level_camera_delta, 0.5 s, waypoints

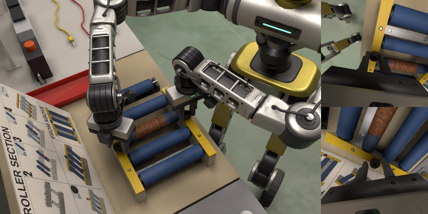R -157 748 444, 0 100 0, 94 0 -35, 38. L 38 749 546, 0 100 0, -89 0 -45, 26. Camera 842, -4 79 61, 100 5 0

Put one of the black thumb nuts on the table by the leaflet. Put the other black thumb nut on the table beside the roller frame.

R499500500500609500501 L499500499500609500513
